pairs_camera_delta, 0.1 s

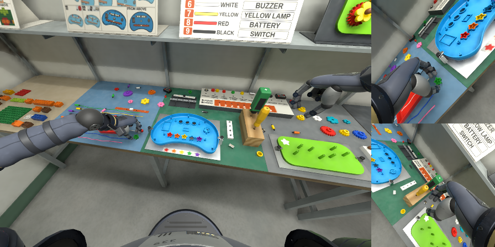R 361 -44 393, 0 66 75, -24 -73 64, 26, tips 15 26 125, 24 67 125, 6 67 126, -10 40 66, -21 39 59. L -248 51 617, 0 66 75, -46 67 -59, 28, tips 15 -25 125, 24 -69 125, 7 -69 126, -10 -40 66, -21 -39 60. Base. Head 0 49. Camera 533, 0 -66 -75

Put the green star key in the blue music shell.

R: position x=+0 y=+0 z=+0 grip=+1 thumb thumb_x=+0 thumb_y=+0 thumb_z=-1 middle middle_x=+0 middle_y=+0 middle_z=+0 ring ring_x=+0 ring_y=+0 ring_z=+0 little little_x=+0 little_y=+0 little_z=-1 | L: position x=-1 y=+1 z=+2 rotation rx=+0.0 ry=-0.8 rz=-0.9 grip=-1 thumb thumb_x=+0 thumb_y=+0 thumb_z=+0 ring ring_x=+0 ring_y=+0 ring_z=+0 little little_x=+0 little_y=+0 little_z=+0 | base forward=+0 left=+0 turn_left=+0.0 | head pan=+0.1 tilt=-0.2
